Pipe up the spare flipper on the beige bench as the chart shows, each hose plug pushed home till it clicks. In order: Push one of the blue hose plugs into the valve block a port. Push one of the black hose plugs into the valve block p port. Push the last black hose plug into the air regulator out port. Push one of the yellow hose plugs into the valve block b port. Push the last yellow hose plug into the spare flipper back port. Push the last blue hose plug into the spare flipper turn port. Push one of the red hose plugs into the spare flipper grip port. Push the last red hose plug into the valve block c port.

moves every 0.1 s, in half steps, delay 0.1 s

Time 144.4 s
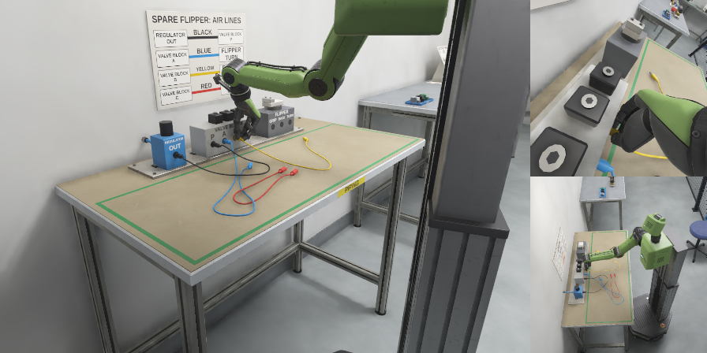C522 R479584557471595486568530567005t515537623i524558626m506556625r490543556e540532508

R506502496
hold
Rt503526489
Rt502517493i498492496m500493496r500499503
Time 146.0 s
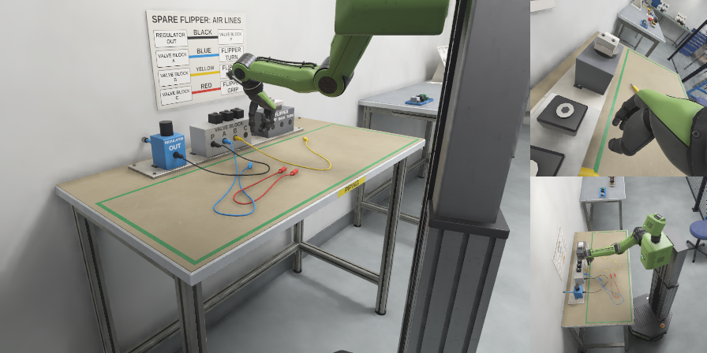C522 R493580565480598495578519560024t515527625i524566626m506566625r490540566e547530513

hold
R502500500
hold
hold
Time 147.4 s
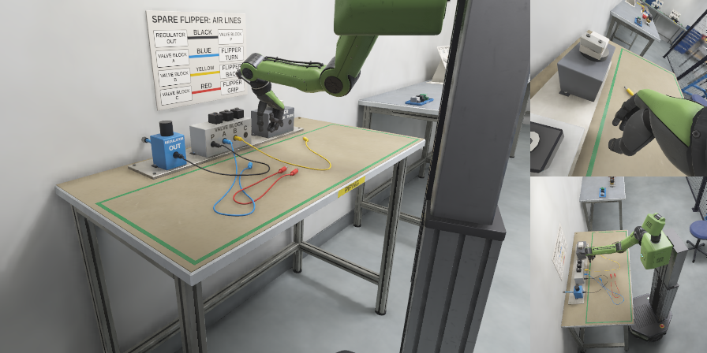C522 R502580568480598496581519556023t515527625i524566625m506565625r490540566e552530514

hold
hold
hold
hold
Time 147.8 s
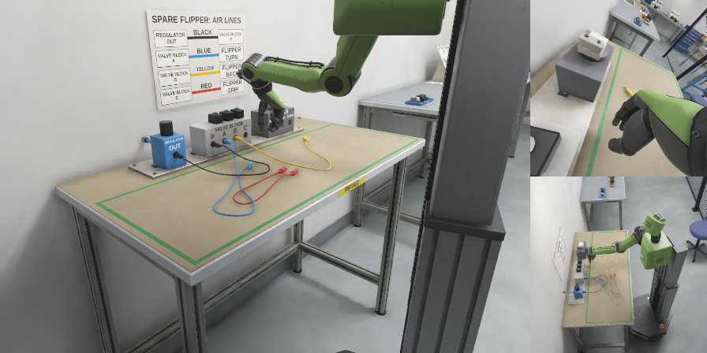C522 R501580568480598496581519556023t515527625i524566625m506565625r490540566e552530514

R522500509502506496500
R547500520506512492500
R567502531507518488500
R582504538507522484500
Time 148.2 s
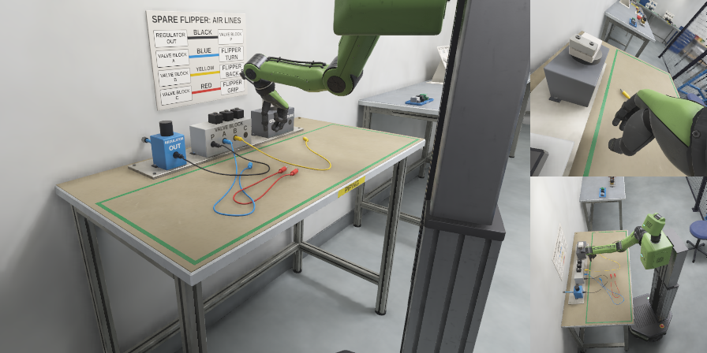C522 R505580570482598497583516553023t515527625i524566625m506565625r490540566e555530515

R586506540507524484500
R586508540509526484500
R586514538509524486500
R582520536507522488500
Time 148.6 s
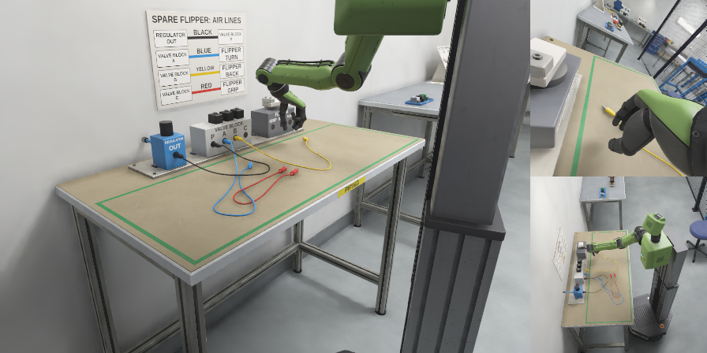C522 R525581579495600506593502537023t515527625i524566625m506565625r490540566e561527520

R561524527506516492500
R535522514504508496500
R516512505
R506504500502500500500
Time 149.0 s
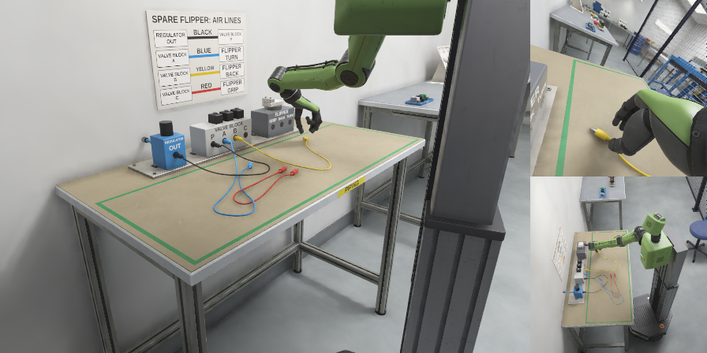C522 R538587586503599511597495525023t515527625i524566625m506565625r490540566e563525522

R502500498
hold
hold
hold
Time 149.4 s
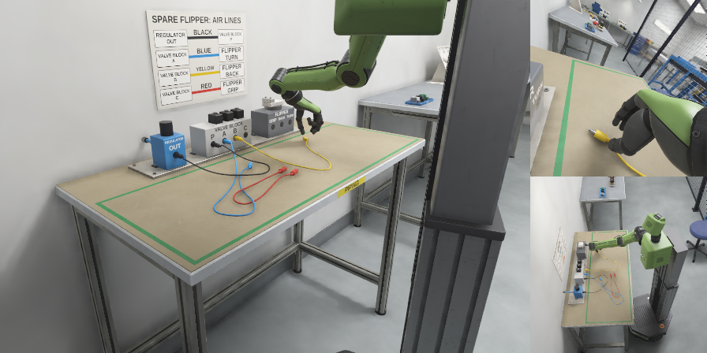C522 R539587586503599511597494525023t515527625i524566625m506565625r490540566e564525522

R497518512498500504500
R495538520496500506500
R497540514496500506500
R498534506498500504500
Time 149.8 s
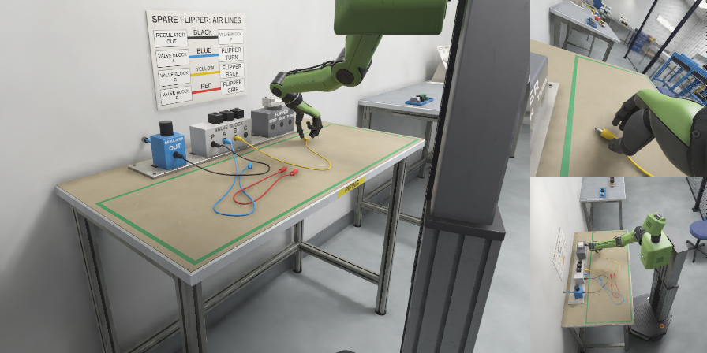C522 R539591588500600510597497525023t515527625i524566625m506565625r490540566e561524523

R500518500500500504500
R500504498
hold
Rm500501501
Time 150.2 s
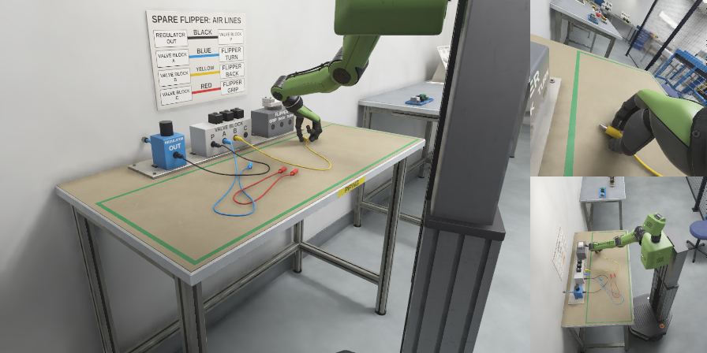C522 R539595589498600509597500525023t515528625i524566625m506565625r490540566e558524523

Rt500505500i500495500m500497501
Rt500506500m500496501
Rt500507500i500494500
Rt500506500i500494500m500495500
Rt500506500i500494500m500495500
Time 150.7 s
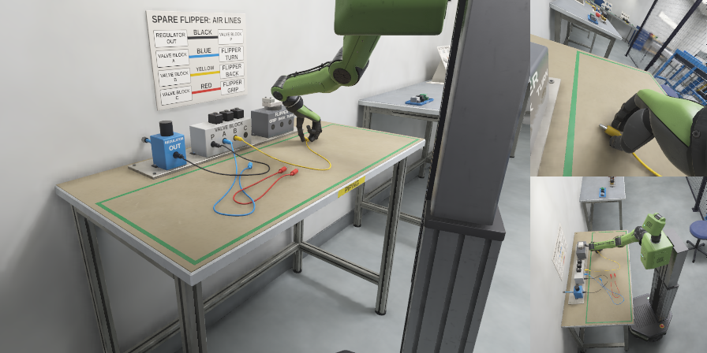C522 R539595589498600509597499525016t515532625i524561626m506564625r490540566e559524523

Rt500501500i500499500m500495500
Rt500500499m500495500
Rm500495500
Rm500495500
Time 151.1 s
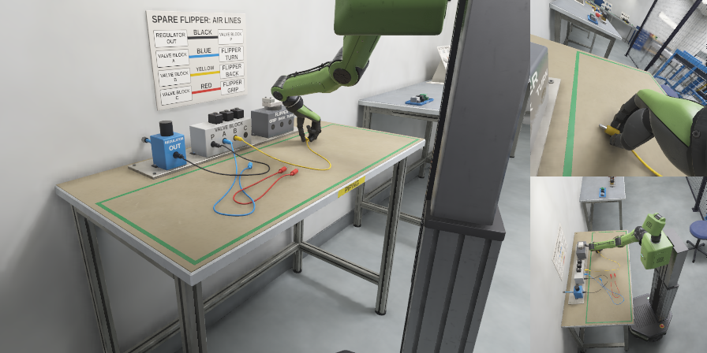C522 R539595589498600510597499525011t515534625i524560626m506559625r490540566e559524523

Rt501509498i499495499m500498499r500500499
Rt502516495i499492497m500496497r500500497
Rt502521493i498490496m499493496
R496502498500500500500i498490496r500500497
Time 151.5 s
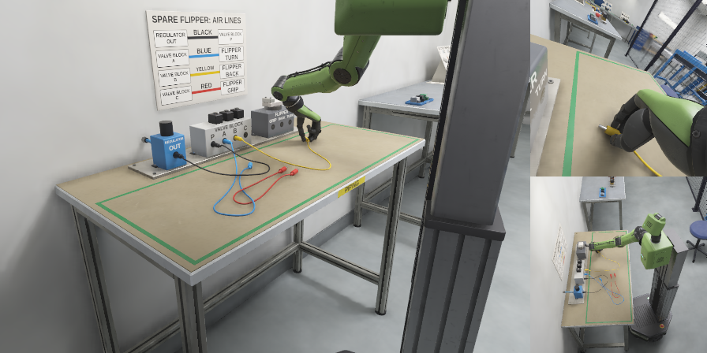C522 R539595589498600509597499525009t515534625i524559626m506558625r490540566e559524523

R496482498500500498500t502517494r500500497
R496462498502496496500i498489496
R494458502500482496500r500500497
R492468504498468496500
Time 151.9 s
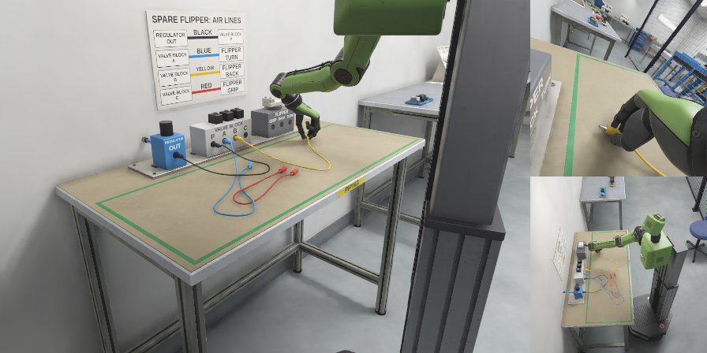C522 R538591589500600510597498526007t514536624i524558626m506558625r490540561e561524523

R490478506500460498500r500501497
R488486509500458500500
R484490509502460500500
R482492511502462500500r500501498
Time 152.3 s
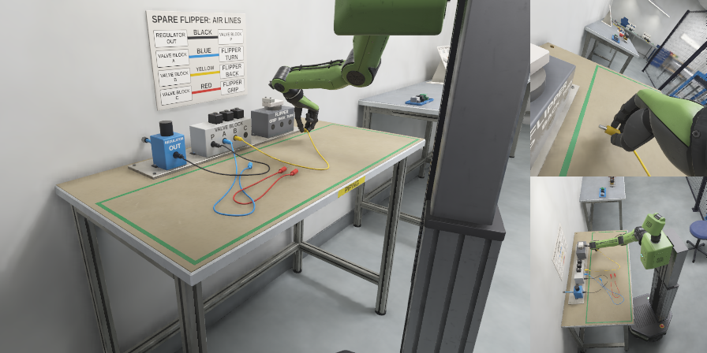C522 R536586590499600509585496552007t514536624i524558626m506558625r490541558e568525522

R482494511502470502500
R482496511502480502500
R488498509r500501499
hold
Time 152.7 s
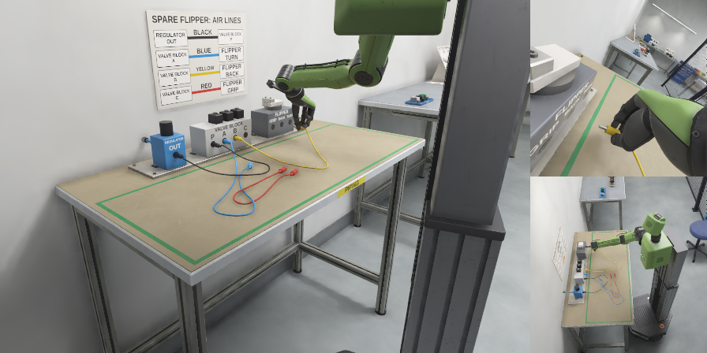C522 R532584592496599510571496570007t514536624i524558626m506558625r490542556e572525522

hold
hold
R477500519496506504500
R456500536492510508500
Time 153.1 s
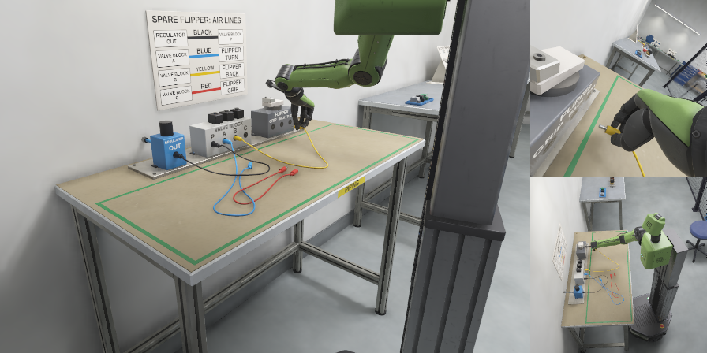C522 R532584593496599510571496570007t514536624i524558626m506558625r490543556e572525522

R457500532492508508500
R473500521494502504500
R487498513
R492498508498500504500
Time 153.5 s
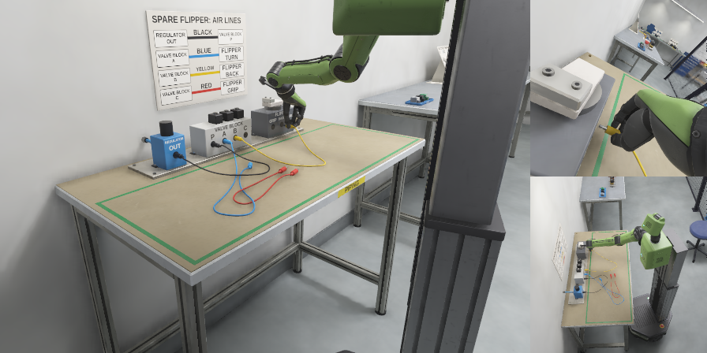C522 R524585599491599505574504567007t514536624i524558626m506558625r490543556e559522525

R492498508
R492500506
R494500504
R498500502500500500500
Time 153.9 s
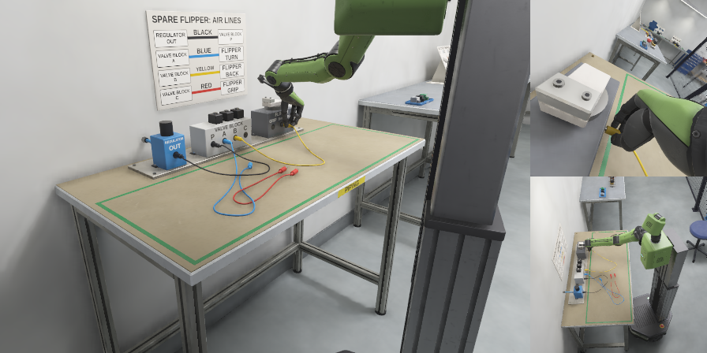C522 R522584601489599503574506567007t514536624i524558626m506558625r490543556e556520526

hold
hold
R492500502498500500500t504520493i498488496m500491496
R486498507498500502500t505526489i497485494m500488494
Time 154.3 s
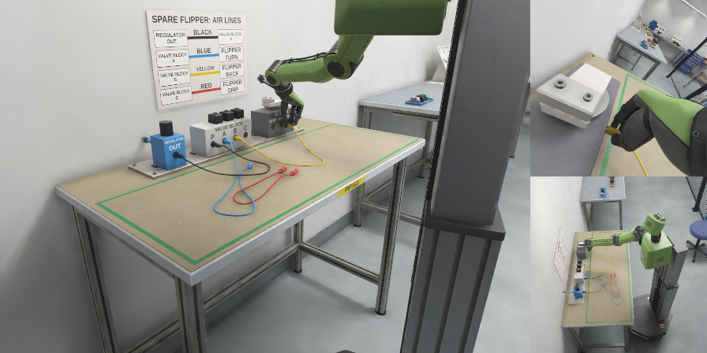C522 R522584601489599503574506567007t514536624i524558625m506558625r490543556e555520527

R484496509498500504500t505527489i497484494m500487494
R482496509i497484493m499487493
R482498509498498502500t505527488
R480498509498498504500
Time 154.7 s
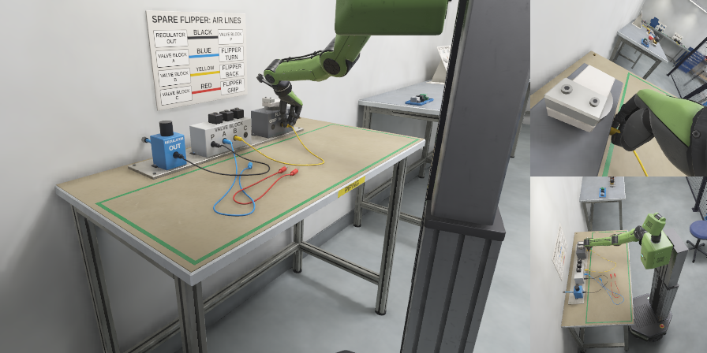C522 R521584602488599501575508566006t514537624i523558626m507558625r490543556e552518528

R478496509
R476496511500498504500
R476496511500498504500t506527488i498485494m500487494
R474496509500498504500
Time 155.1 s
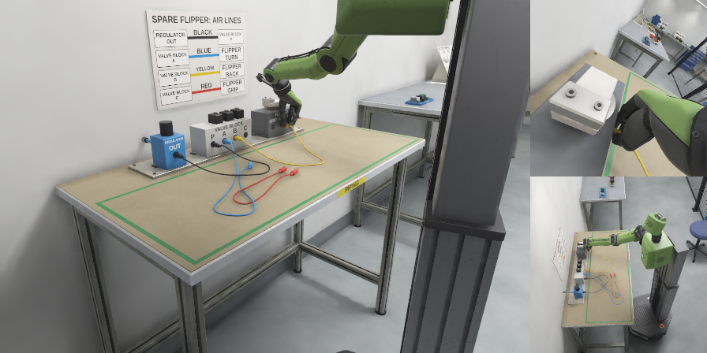C522 R520584603487599499575510566006t512538624i523558626m505558625r490543556e550517528

R482498509
R486498511
R492500506504498502500
R498500502506498500500
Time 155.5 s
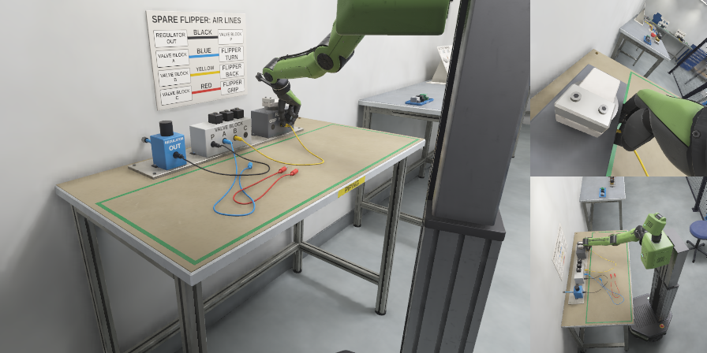C522 R519584603487599498575511566006t512538624i524559626m505559625r490543556e548516529

R504502498506498498500
R508502494
R510502494502500498500
hold
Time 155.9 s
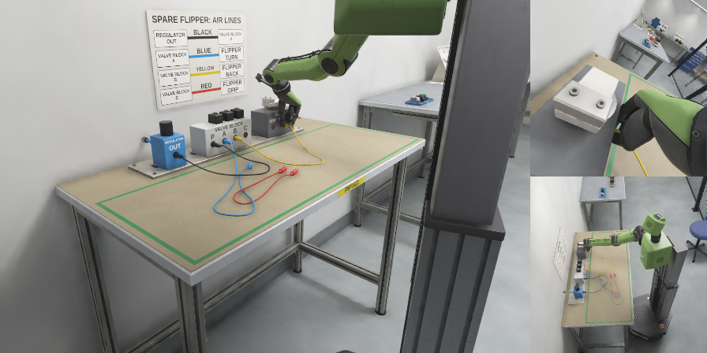C522 R519584603488599501574508567006t514537624i525558626m505558625r490543556e552518528

hold
R510500498
R512498499502500498500t503519492i497490496m500492496r500500502
R512496499t501503498i499500499m500501499r500498506
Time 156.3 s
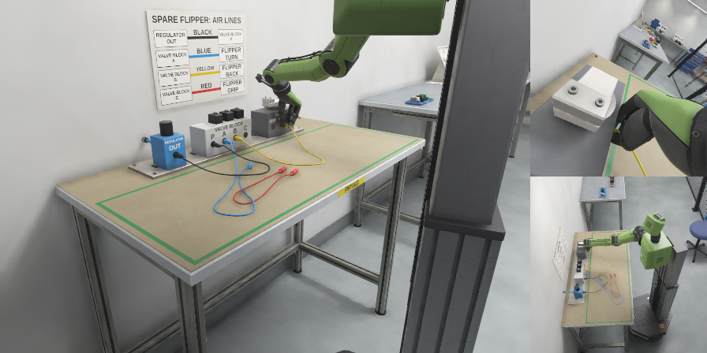C522 R520584603488599502574508567006t515537624i525558626m506558625r490543556e553519527

R512494497t500492500i500507500m500507500r500499507
R510484498500502496500t500492500i500509500m500509501r500500507
R510472498500502494500t499491500r500499505
R519458483497504488500t500495500
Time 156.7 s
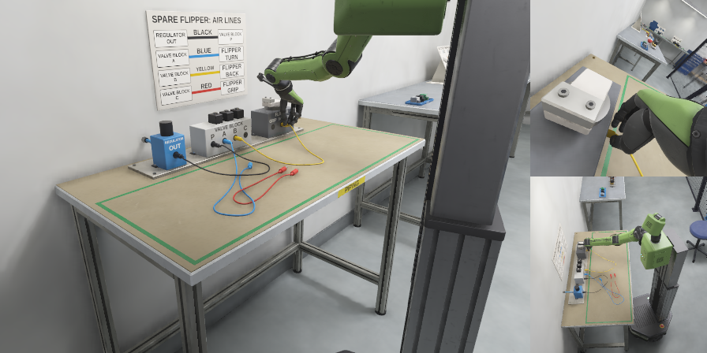C522 R522582603490599503574506567017t515531624i524563625m506563625r490541563e555519528

R533452468495506480500t500499500
R542468462493506480500
R540488464491506482500
R525498479
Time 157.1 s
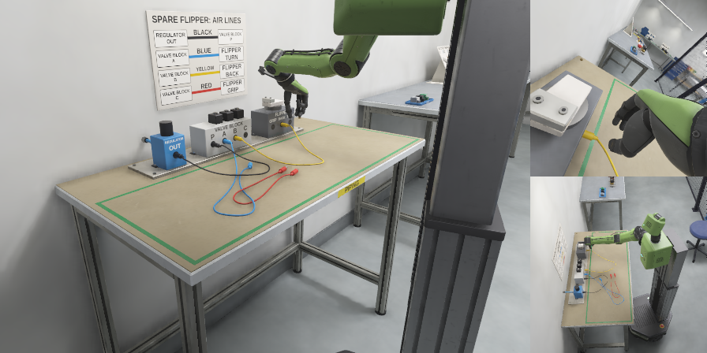C522 R529574597501600501577498564024t515527624i524566625m506566625r490540566e561519528

R508500494498500496500
hold
hold
hold
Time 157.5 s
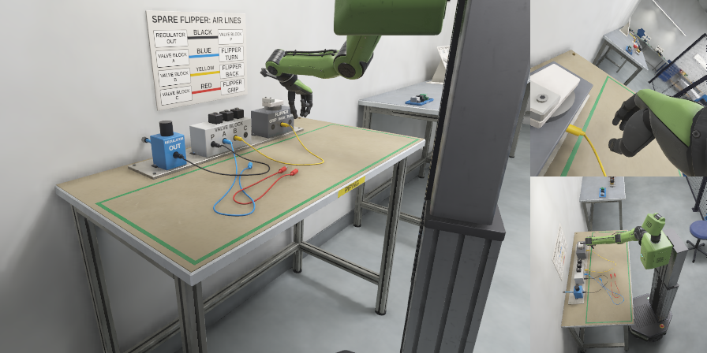C522 R532574594506600498578496563024t515528624i524566625m506566625r490540566e563520527

hold
B498500504
B491500516
B481499532
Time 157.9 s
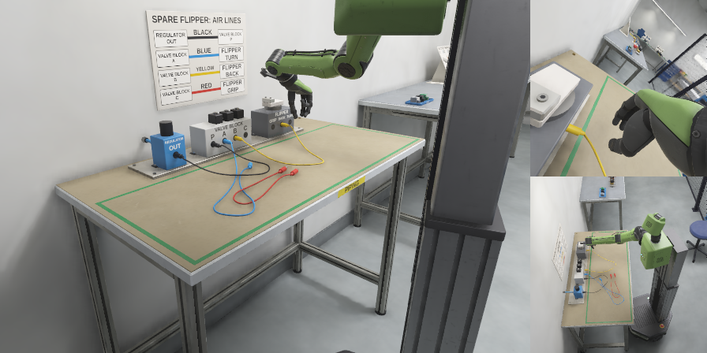C522 R531574594506600498577496563024t515528624i524566625m506566625r490540566e563520527

R502496496 B472499548
R502496494 B466498558
B463498565
B462498566
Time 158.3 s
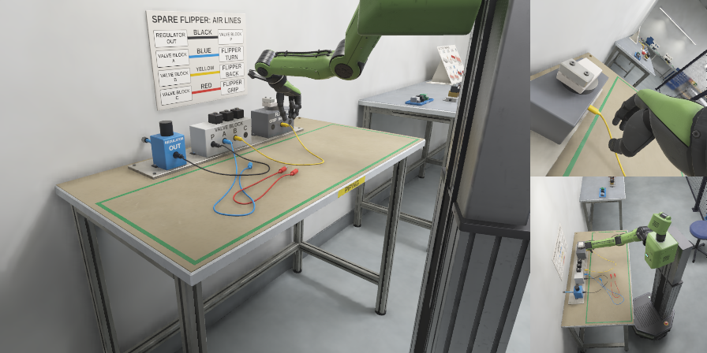C522 R519574584506600499568497573024t515528624i524566625m506566625r490540566e558520522

B464498562
B469498554
B476499542
B485499525
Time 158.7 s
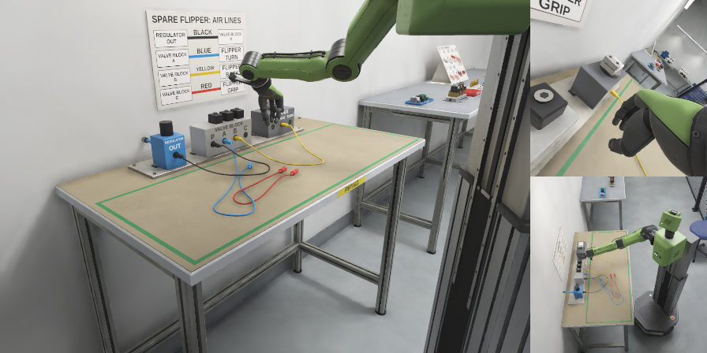C522 R503574567506600500553497585024t515528624i524566625m506566625r490540566e554520514

R498502502 B494500510
R498502504
hold
hold
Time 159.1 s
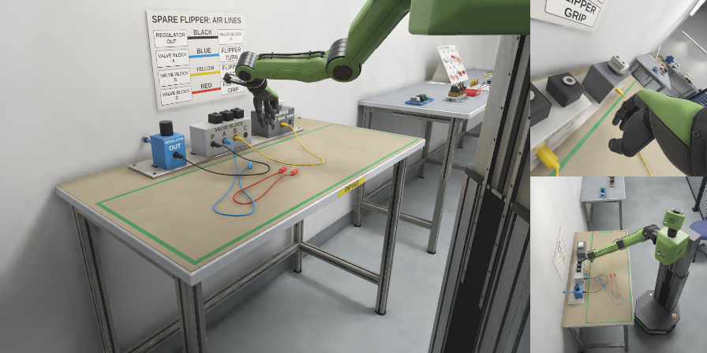C522 R500574563506600501549496587024t515528624i524566625m506566625r490540566e554520512

hold
hold
hold
hold
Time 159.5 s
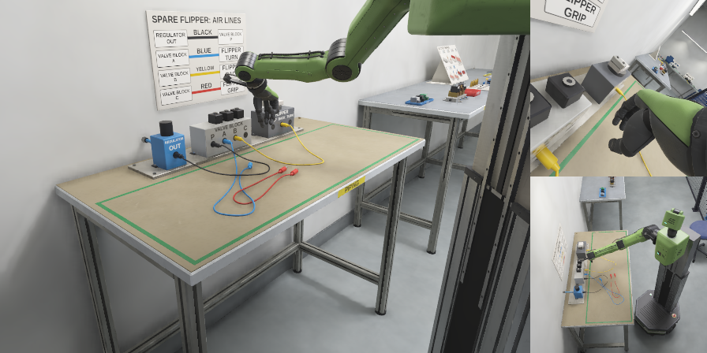C522 R500574563507600501549496587024t515528624i524566625m506566625r490540566e553520512

R479502513502506510500
R461504522503514522500
R454504508501528526500
R455508486499540524500
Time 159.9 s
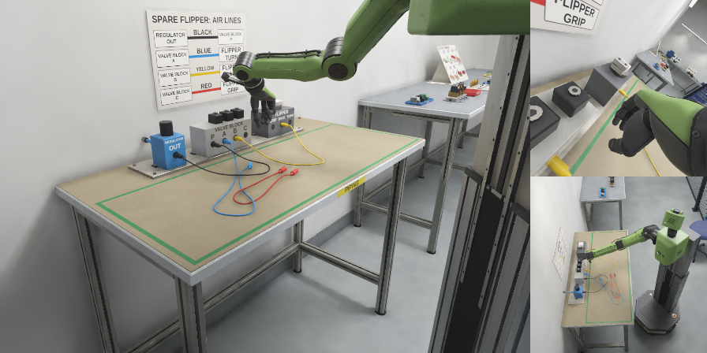C522 R497574565501600501552498585024t515528624i524566625m506566625r490540566e550519512

R460508464497548520500
R468508451497552514500
R475510443494554508500
R479512437494554504500
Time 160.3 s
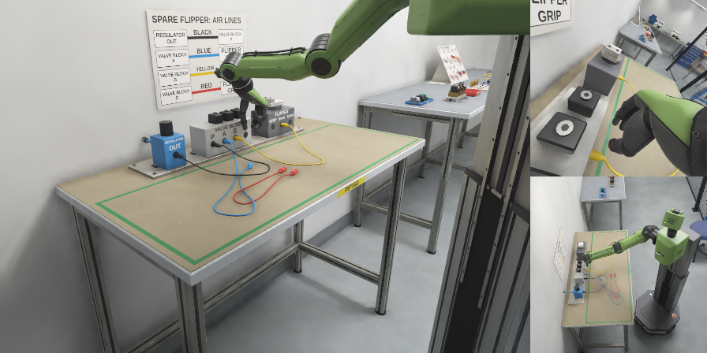C522 R486576559484599503579511561024t515528624i524566625m506566625r490540566e539517507

R483512429494554498500
R486516419494554494500
R490518408498552490500
R497520398497548484500
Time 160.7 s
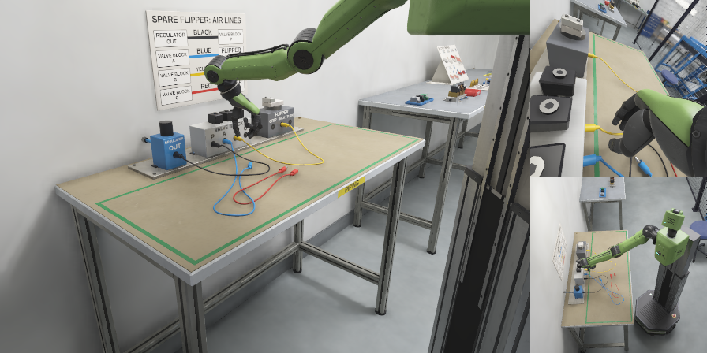C522 R483579546485599505595513528024t515528624i524566625m506566625r490540566e526513499

R509524393497540478500
R519526397499532476500
R524524421497518478500
R522516451495506484500
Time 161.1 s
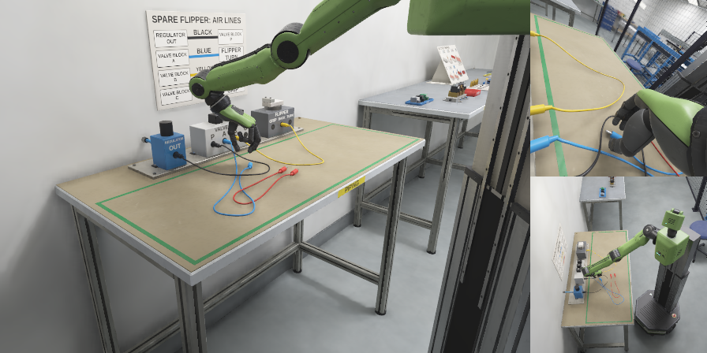C522 R484585521503600506600498492024t515528624i524566625m506566625r490540566e517509489

R513508477496502492500
hold
hold
hold
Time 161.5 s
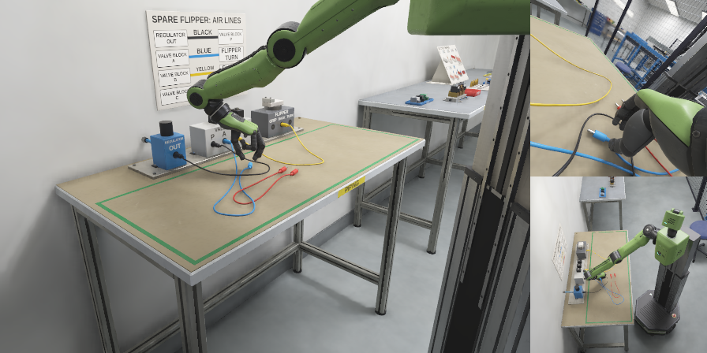C522 R488587514510599504599490489024t515528624i524566625m506566625r490540566e515509486

hold
hold
R500498500
hold
hold
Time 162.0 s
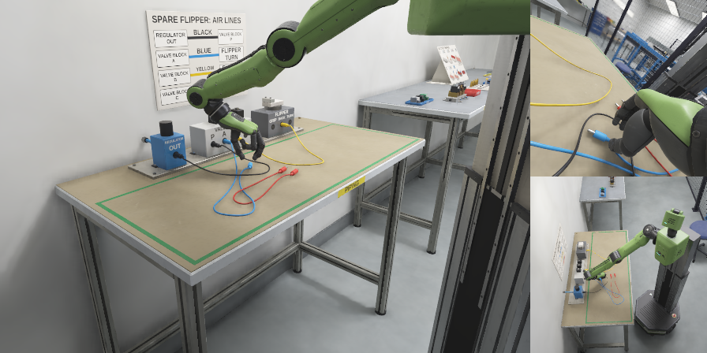C522 R488587514510599504599490489024t515528624i524566625m506566625r490540566e514508486

R502500500
hold
R502510506504496504500
R505528516509490512500
R507538516509490514500
R504538508504496510500
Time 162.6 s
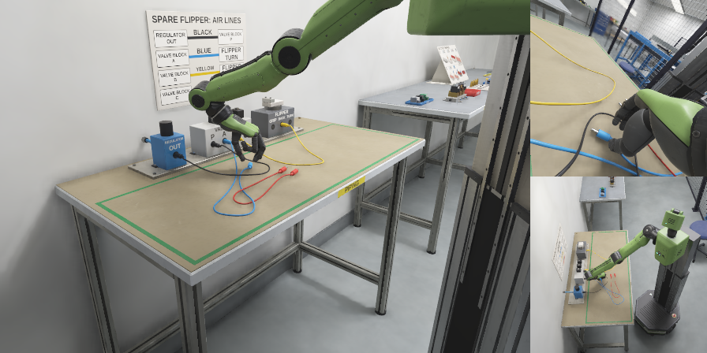C522 R488590516506600507600494492024t515528624i524566625m506566625r490540566e519514486

R502528500
R498512498500500502500
hold
Rt500501500
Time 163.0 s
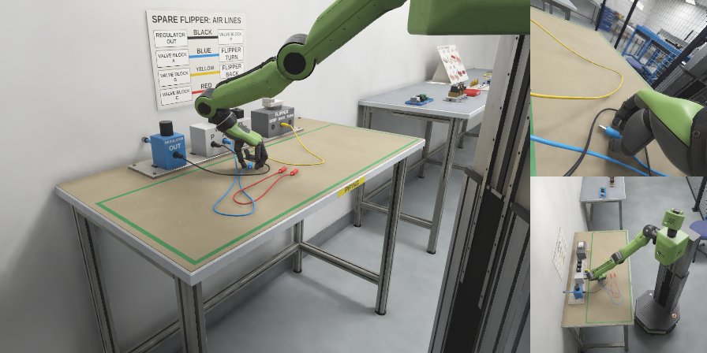C522 R489595517502600509600499494024t515528624i524566625m506566625r490540566e520516486

Rt501506499i499498500m500497500r500500499
Rt501511497i499496499m500495498r500500497
Rt501516495i499493498m500493497
Rt501513496i499493498m500493498r500500497
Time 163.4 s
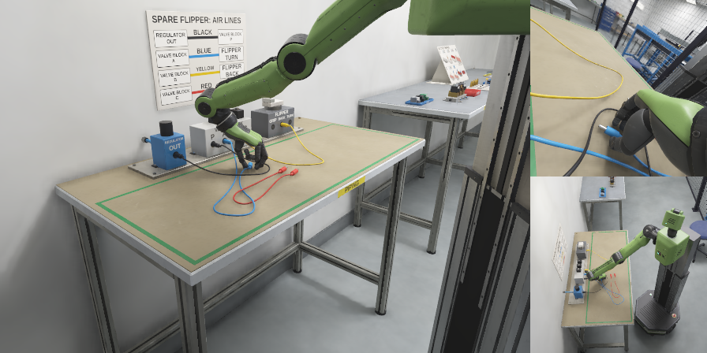C522 R489595517502600509600499494020t515531624i524565625m506566625r490540565e520516486

Rr500500497
R500490500
R498474498500500496500i499494499m500496499r500500497
R484460511500498500500t501508498m500495499r500501497
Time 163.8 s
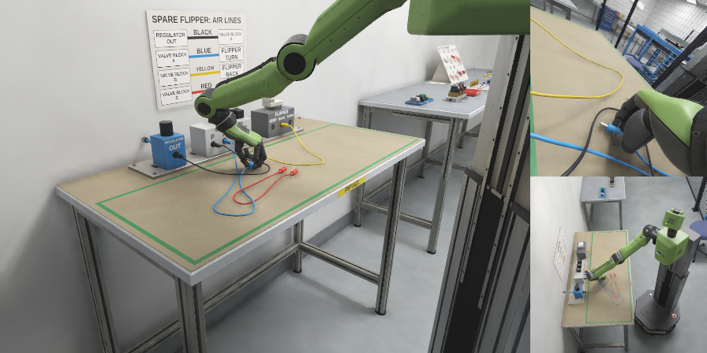C522 R488595517502600509600499494008t516538622i523562624m506561623r490540561e521516486

R463454534501492512500i499494499
R450450548501480522500t501510497i500493498r500501498
R450444548499468524500t501511497m499495498r500501498
R458448538499460522500m499494498
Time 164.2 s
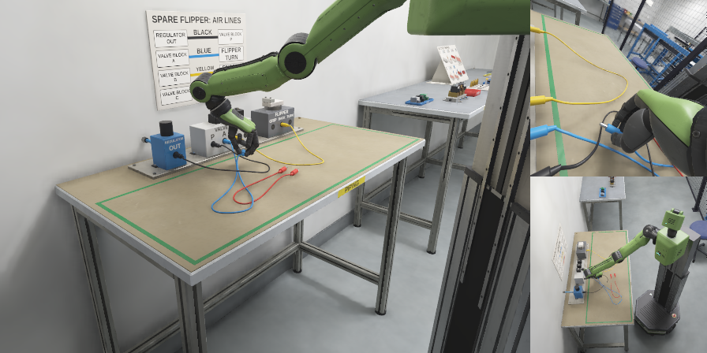C522 R483586522496600509600504499008t516538622i523561625m506560624r490541558e522516489

R469458527501462518500t501511496i499493498r500501499
R479466517503462516500t501512496i498492498r500501499
R483464513505460514500
R484462511505458512500
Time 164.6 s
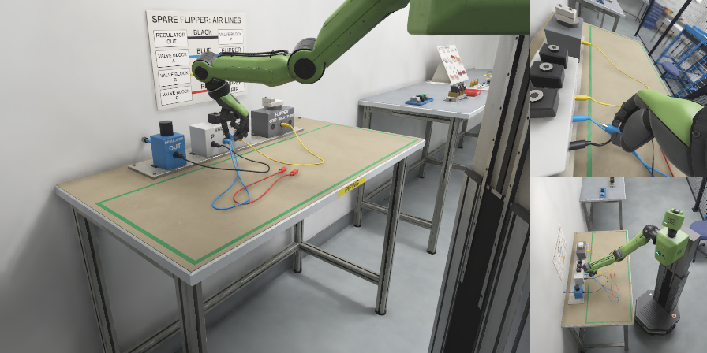C522 R473575530477597505593521530007t516538623i524561625m506560624r490543556e529519493

R484460509505454512500
R486458507506452510500t502513495m500493497
R490460502508450508500
R494462498510450506500
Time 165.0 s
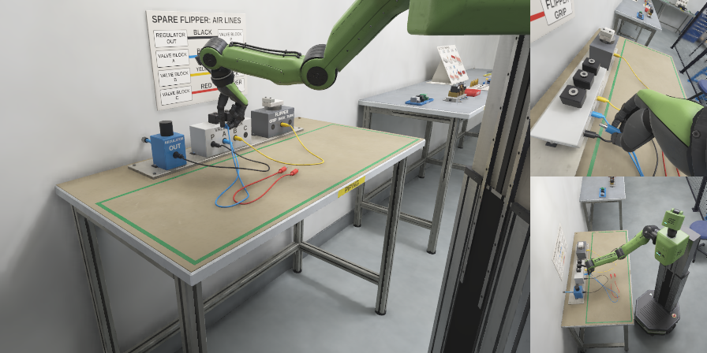C522 R469566532468595499575526561007t515538623i523561625m506559624r490543556e536523497

R498462494512452503500
R505462486512452501500
R513464477514452497500
R523470469512458495500
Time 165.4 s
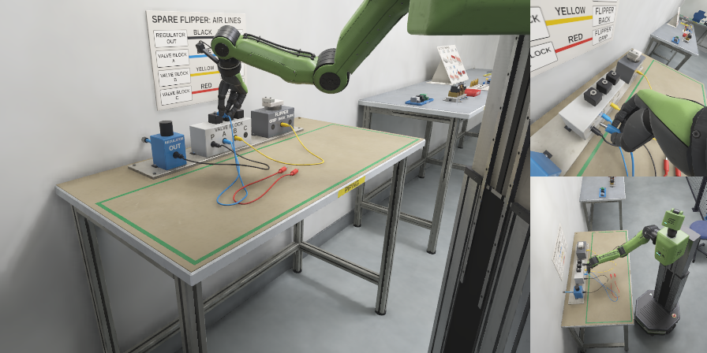C522 R469557530467594494546521586007t516538623i523561625m506559624r490543556e545526500

R534480460508468494500
R531490467504482496500
R513496483
R502500496500498498500
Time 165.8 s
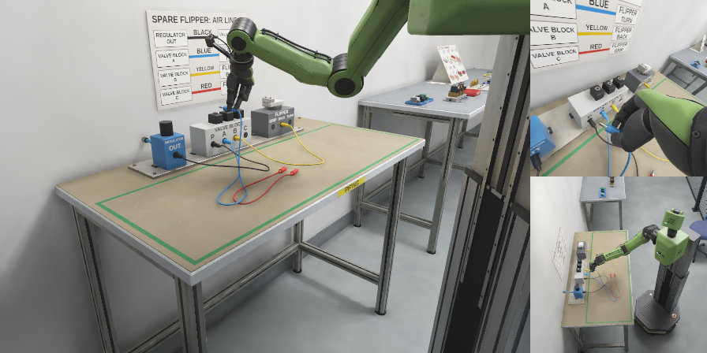C522 R476552523471596493524514596007t516538623i523561625m506559624r490543556e553529501

hold
hold
B501500497
B504500489
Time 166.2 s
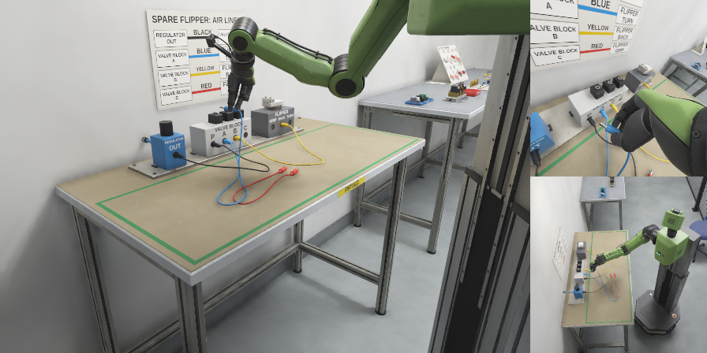C522 R476553523472596493523514596007t516538623i523561625m506559624r490543556e554529501

B509500477
B513500464
R498502502 B517499453
B521499444
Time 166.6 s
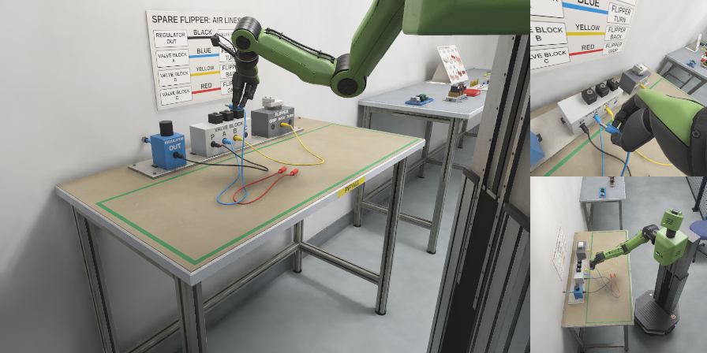C522 R479552528472596494527514595007t516538623i523561625m506559624r490543556e556529504

B524499438
R500500500 B527498431
R500500502500502500500 B528498426
B529498425
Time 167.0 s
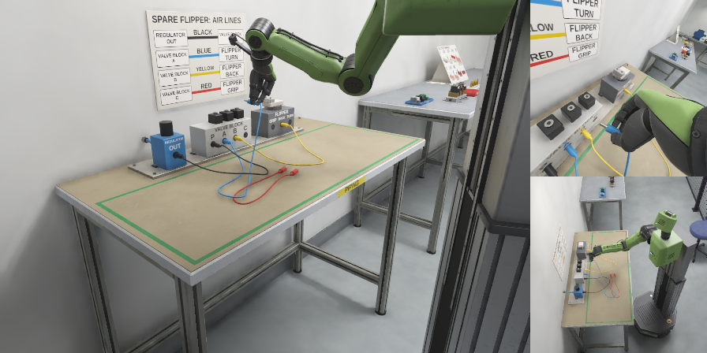C522 R494552551471596500546514588007t516538623i523561625m506559624r490543556e563529511

B529498424
B528498425
B527498429
B525498435
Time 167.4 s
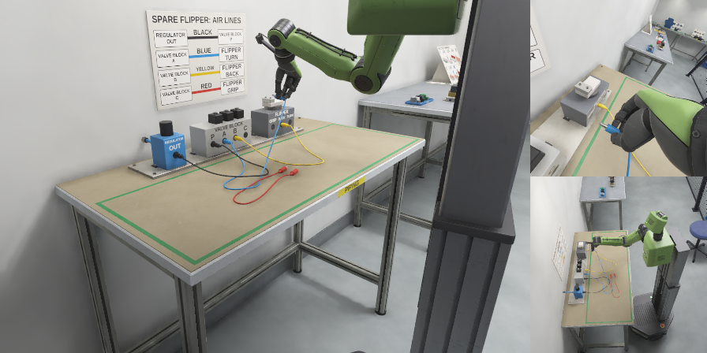C522 R513553570472596506564514576007t516538623i523561625m506559624r490543556e574529517

R500500498 B523498442
B519499451
B515499461
R500498498 B511499471
